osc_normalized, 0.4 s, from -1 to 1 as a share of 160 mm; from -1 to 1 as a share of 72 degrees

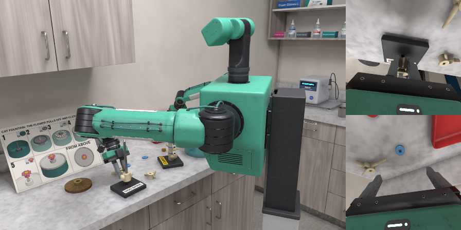R 608 -775 86, 39 -42 -82, 73 68 0, 110. L 544 25 61, -42 18 -89, -39 -92 0, 22. Base. Camera -117 1036 679, 36 -89 -28, -93 -37 -3

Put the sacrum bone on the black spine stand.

[0.000, 0.000, 0.000, 0.000, 0.000, 0.000, -1.00, 0.004, -0.002, -0.025, 0.000, 0.000, 0.000, 0.75, 0.000, 0.000, 0.000]
